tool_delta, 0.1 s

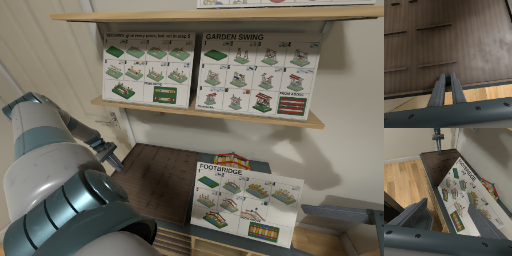R 273 397 123, -53 71 47, 66 0 75, 113. L -456 720 554, 35 93 -7, -20 0 -98, 15. Base. Head 42 36. Camera 741, 0 59 81, 100 0 0

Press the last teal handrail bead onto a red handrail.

R500500500 L506500493500500500495 B500500500
